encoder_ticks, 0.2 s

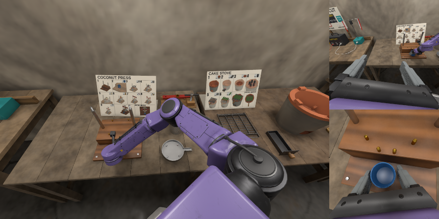R joints 78 12 61 81 18 75 91, 570 -51 46, 58 -14 -80, -25 -97 -1, 70. L joints 143 4 -72 137 -137 133 138, 346 429 397, 85 -42 -32, -51 -81 -29, 94. Torso joints 780. Base. Head -38 47. Camera 112 -49 775, 53 -42 -74, -62 -79 0
2933,2188,2737,2975,2256,2898,3078,70,3680,2088,1229,3603,494,3565,3620,94,780,0,0,2048,1614,2587

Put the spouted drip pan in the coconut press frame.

2980,2205,2734,3066,2253,2957,3087,70,3681,2089,1228,3604,493,3565,3620,94,780,0,0,2048,1616,2587
